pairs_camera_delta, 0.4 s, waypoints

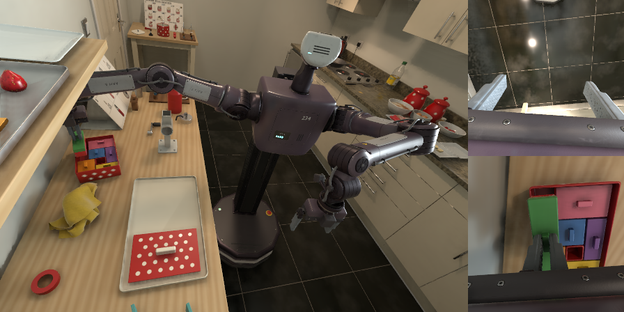R -618 -77 862, -17 73 66, 86 -22 46, 9. L 249 232 712, -17 73 66, 99 11 13, 110. Base. Camera 739, 17 -73 -66

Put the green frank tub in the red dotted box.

R: position x=-7 y=-3 z=+2 rotation rx=-0.6 ry=+0.9 rz=+1.1 grip=-9 | L: position x=+1 y=+0 z=+0 rotation rx=+0.0 ry=-0.1 rz=+0.0 | base forward=+0 left=+0 turn_left=+0.0
